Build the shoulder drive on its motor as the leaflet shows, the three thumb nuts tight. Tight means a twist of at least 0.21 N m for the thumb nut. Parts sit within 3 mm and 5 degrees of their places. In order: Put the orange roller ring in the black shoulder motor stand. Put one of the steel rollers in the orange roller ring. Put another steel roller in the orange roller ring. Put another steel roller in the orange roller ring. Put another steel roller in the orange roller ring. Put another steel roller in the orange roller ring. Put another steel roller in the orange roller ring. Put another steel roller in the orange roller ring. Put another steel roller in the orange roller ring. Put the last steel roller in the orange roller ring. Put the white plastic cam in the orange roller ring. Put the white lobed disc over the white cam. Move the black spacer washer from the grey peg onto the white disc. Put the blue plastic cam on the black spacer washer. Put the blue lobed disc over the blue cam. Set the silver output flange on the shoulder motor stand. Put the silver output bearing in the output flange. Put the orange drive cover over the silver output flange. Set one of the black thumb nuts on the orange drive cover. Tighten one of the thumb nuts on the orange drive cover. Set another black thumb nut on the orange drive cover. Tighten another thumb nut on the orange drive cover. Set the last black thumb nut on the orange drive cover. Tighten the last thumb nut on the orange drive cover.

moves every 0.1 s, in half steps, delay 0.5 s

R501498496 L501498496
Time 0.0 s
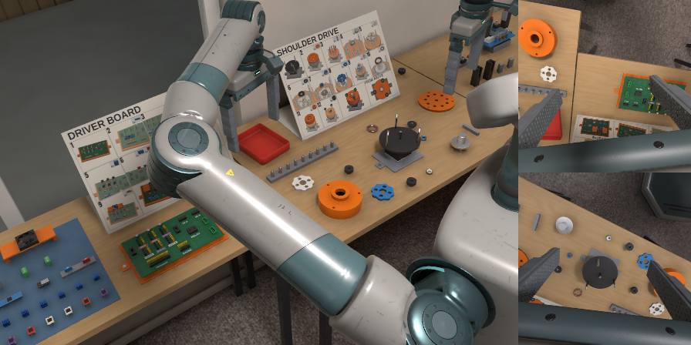C541 R613681532500600499435500424128e691611497 L483673481500600500435500424128e460620400

hold
R501498498
R502496501
R505496503500502502500 L500498498
R508496506
R512498507501504504500
R515498509501504504500e517522502
R517498510501504506500e519528501
R518498514501504506500e521532503
R520498516500506506500e521532501
R521498517500506508500e523536500
R523500519500506508500e523540502
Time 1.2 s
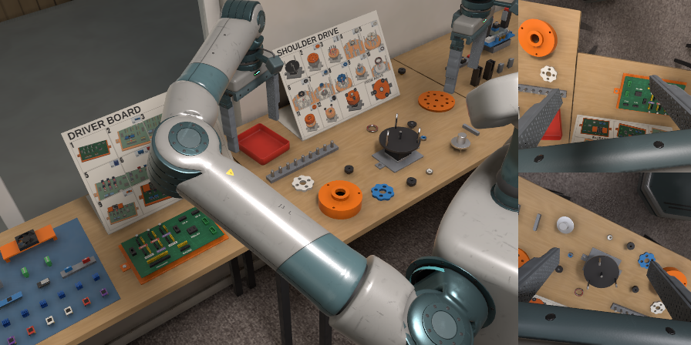C541 R614681533499600500434499425128e692612497 L483673481500600500435500424128e460620400

R524502521500506508500e525544502
R526504522500506508500e524548504 L501498496
R525506525500506508500e524552506
R525508525499506511500e522556507
R523510525499506511500e521560509
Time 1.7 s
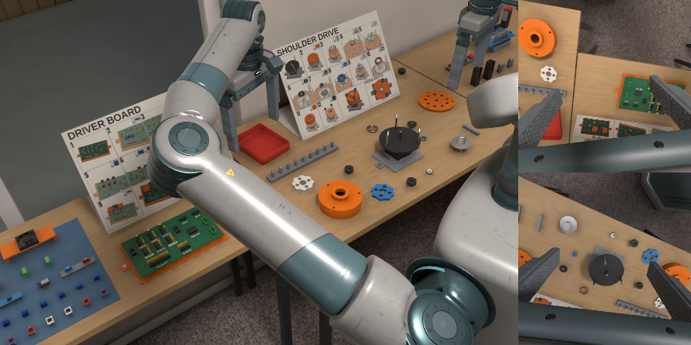C541 R617681537494600500432495427128e697619496 L483673481500600500435500424128e460620400

R523512525499506511500e517562512
R521514526498504509500e516564515
R519516526498504509500e513564517
R515518527498504509500e507566521
R512518530498502509500e504568524
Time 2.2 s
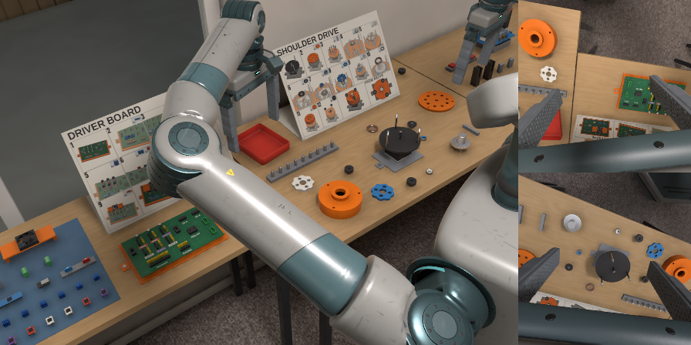C541 R622682542487599499429490430128e703629496 L483673481500600500435500424128e460620400

R509518529496502509500e499566527
R505518530496500509500e497566528
R501518531498500509500e491564531
R497518530498498507500e486562534
R493518531498498507500e482556535
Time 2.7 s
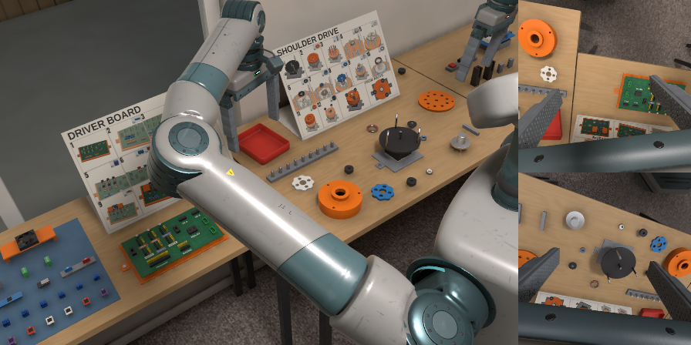C541 R626686548480598498428484432128e706642499 L483673481500600500435500424128e460620400

R489516532497496505500e477552539
R485512531499496504500e475552539
R483510531499494504500e469548543
R481506530e469542541
R479504530500494502500e465532542
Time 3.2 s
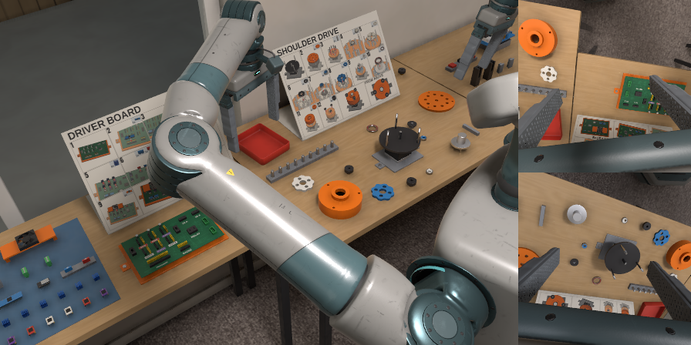C541 R627690554473596496429478433128e704654504 L483673481500600500435500424128e460620400

R477502531502494500500e462522545
R476500529501492498500e460516545
R474498529501492496500e459514543
R474498527501492496500e459506541
R476498527500494494500e458502539
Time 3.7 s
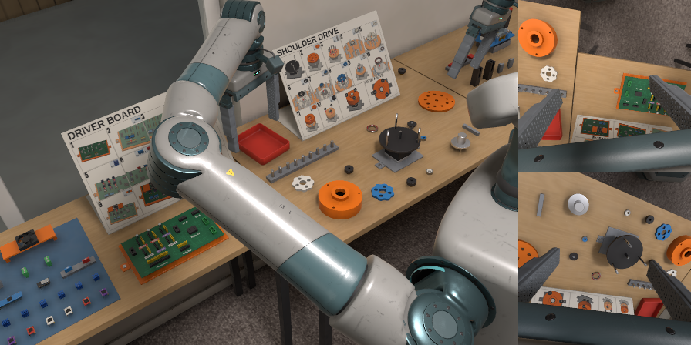C541 R624692561470595494432474431128e699663511 L483673481500600500435500424128e460620400

R477496524502494491500e458496537
R479494524501494489500
R481492523503494489500
R483490523503496487500
R485486522503496487500e460482529
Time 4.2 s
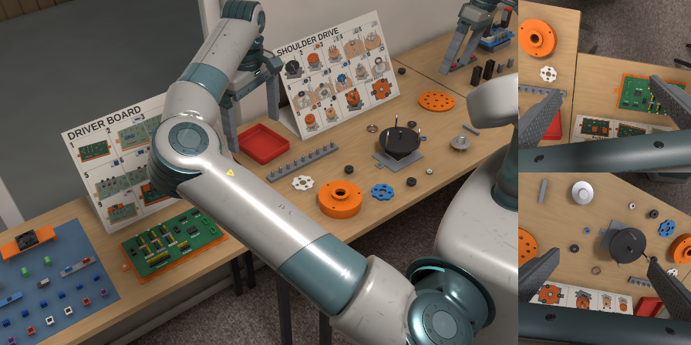C541 R619693567472596492436475427128e692665519 L483673481500600500435500424128e460620400

R489484521505496486500e459480527
R493480520505498486500e468470520 Le501498504
R497480519505498486500e471470516
R501476518505500486500e473466515
R503468520507500486500e471460516
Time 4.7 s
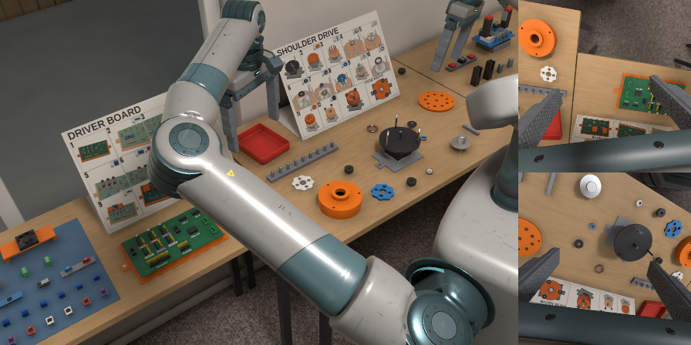C541 R615692572479598492437481425128e684664525 L483673481500600500435500424128e460620400

R505466521507500486500e474460513
R506468517507500486500e478464510
R507472513505500488500e483470506
R509474510505502488500e483470506
R509476510504502491500e483472506
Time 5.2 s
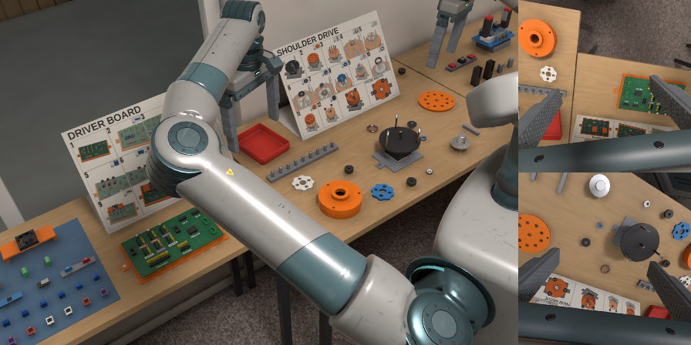C541 R614690576487599494437487423128e679659529 L483673481500600500435500424128e460620400

R508478508504502493500e488476503
R508480506502502493500
R507484504503502495500
R507486502503500495500
hold
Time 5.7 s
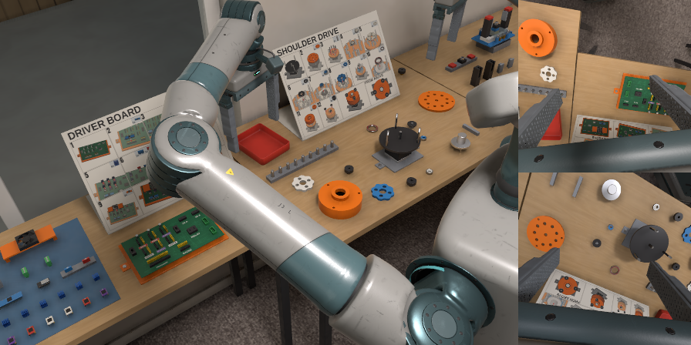C541 R615685580495600498436495423128e675653530 L483673481500600500435500424128e460620400

hold
R501494498
hold
hold
hold
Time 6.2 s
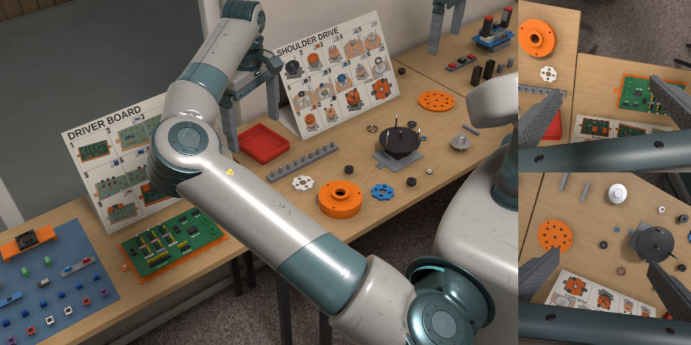C541 R616682581499600499435499424128e674650530 L483673481500600500435500424128e460620400

hold
hold
R500496494
R500494492
hold
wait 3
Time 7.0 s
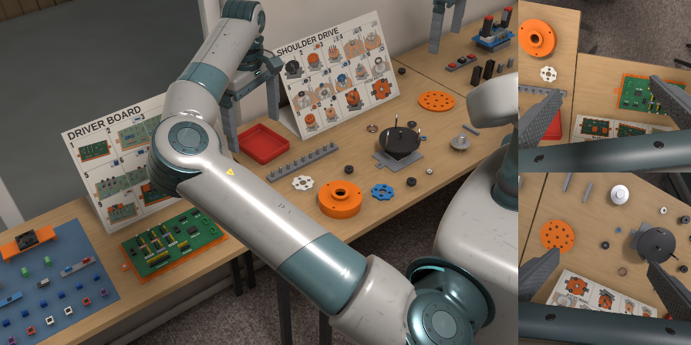C541 R617681582500600500435500424128e674650530 L483673481500600500435500424128e460620400

R504514507 L494498477
R509536518 L486498452
R515570535500498500500 L472498414
R521598550 L460498382
R528622561500496500500 L452498357
R532634568502494500500 L446498344e444510357
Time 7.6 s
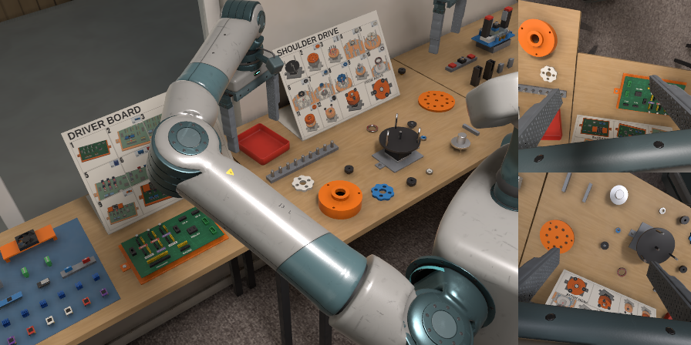C541 R617681581500600500435500424128e674650530 L483673481500600500435500424128e460620400

R533640572502494500500e495518505 L447498338e450512352
R533640574502492500500 L446498336e460514347
R533640574 L446498336
R531640575502492501500 L446498336
R531642575 L446498336
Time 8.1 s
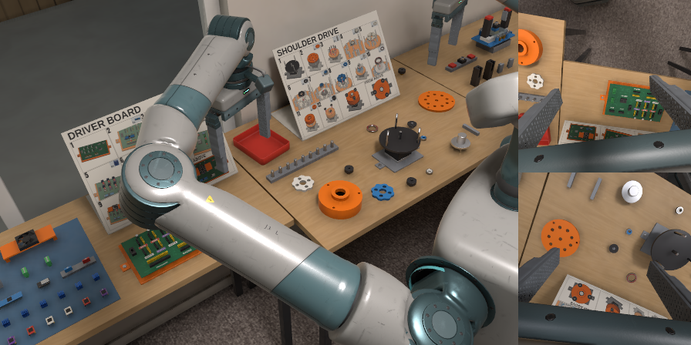C541 R620700591500600499437499422128e675656531 L476673460500600500435500424128e450621379

R532640577504494501500 L446498334
R533636572504494499500e425516537 L446498334e500540343
R530626569504494499500 L445500337e509542347
R524602556 L447500340e517542355
R517574543e442538523 L450500352
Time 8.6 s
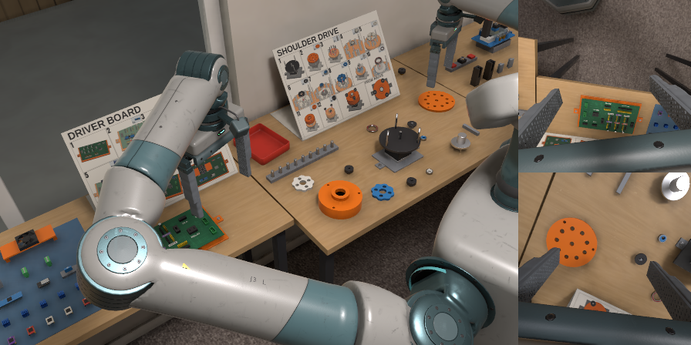C541 R626728606500600498441498420128e670658534 L465673428500600501435500424128e443625348

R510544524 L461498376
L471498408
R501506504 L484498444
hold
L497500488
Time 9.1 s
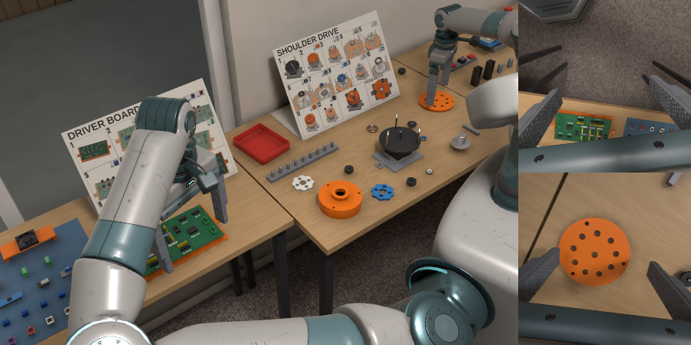C541 R632752618500600499443499418128e656662540 L454673398500600501435500424128e445634317

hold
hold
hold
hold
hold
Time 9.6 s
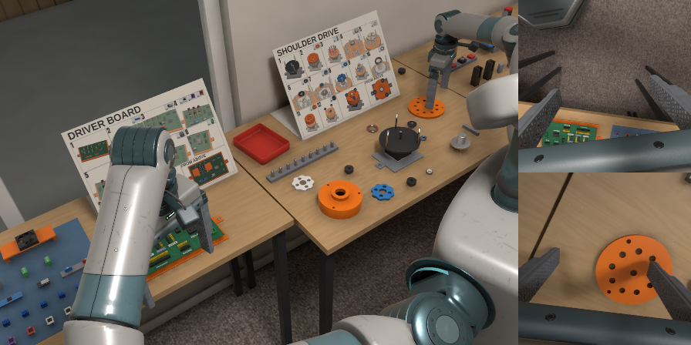C541 R633755620500600500443500418128e654665541 L450673386500600500435500424128e447638308

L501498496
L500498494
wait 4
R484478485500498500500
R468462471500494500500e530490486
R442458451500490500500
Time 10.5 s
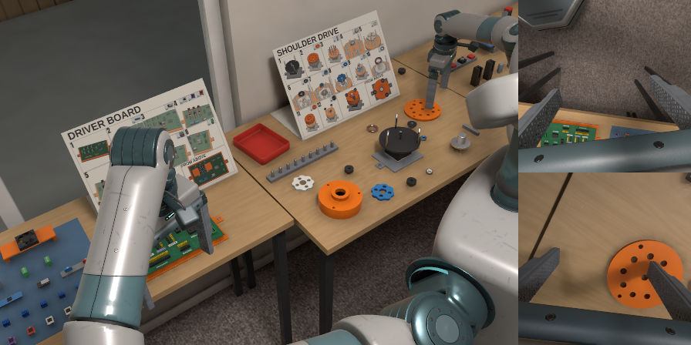C541 R633755620500600500443500418128e654665541 L450673386500600500435500424128e447638307

R429470439500490500500
R432506443500490500500
R448542455
R470556472
R486552485
R494530493500498502500 L501498498
